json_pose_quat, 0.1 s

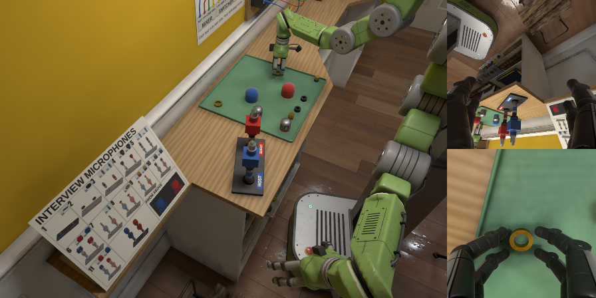R 428 -487 29, 0 0 -100, -8 100 0, 38, tips 19 -27 147, 18 27 147, -18 27 147, -18 -27 147. L 304 502 182, 26 -43 -87, 85 52 0, 126, tips 18 74 147, 18 -74 147, -18 -74 147, -18 74 147. Base. Camera 435 830 946, 12 -64 -76, -98 -20 0
{"right": {"position": [0.428, -0.487, 0.029], "rotation": [0.000, -0.042, 0.999, 0.000], "gripper": 0.038, "thumb": [0.019, -0.027, 0.147], "index": [0.018, 0.027, 0.147], "middle": [-0.018, 0.027, 0.147], "ring": [-0.018, -0.027, 0.147]}, "left": {"position": [0.304, 0.502, 0.182], "rotation": [0.227, 0.471, 0.843, -0.125], "gripper": 0.126, "thumb": [0.018, 0.074, 0.147], "index": [0.018, -0.074, 0.147], "middle": [-0.018, -0.074, 0.147], "ring": [-0.018, 0.074, 0.147]}, "base": [0.000, 0.000, 0.000]}

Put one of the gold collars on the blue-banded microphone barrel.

{"right": {"position": [0.428, -0.487, 0.027], "thumb": [0.019, -0.027, 0.146], "index": [0.018, 0.028, 0.146]}}
